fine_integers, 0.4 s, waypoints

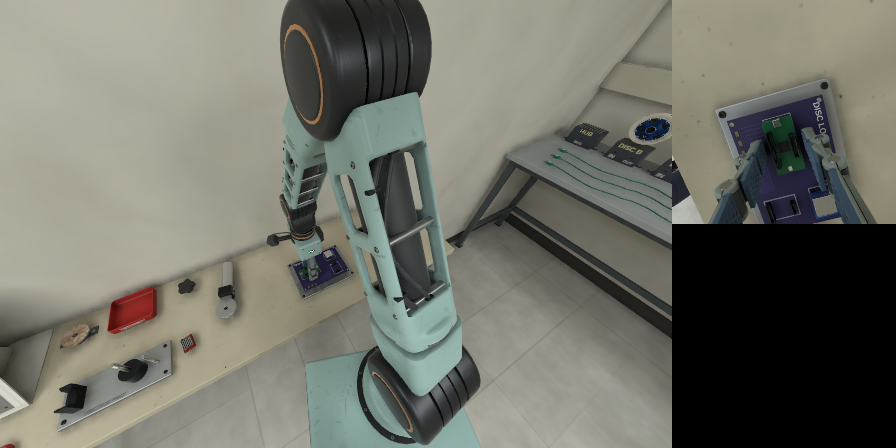R 382 138 47, 0 0 -100, 96 29 0, 44. Base. Camera -3 121 673, 66 -12 -74, -18 -98 0
38217,13836,4692,18637,25259,-18,4379,0,0,0

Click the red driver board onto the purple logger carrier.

37773,14732,7714,18741,25332,68,4381,-81,62,0
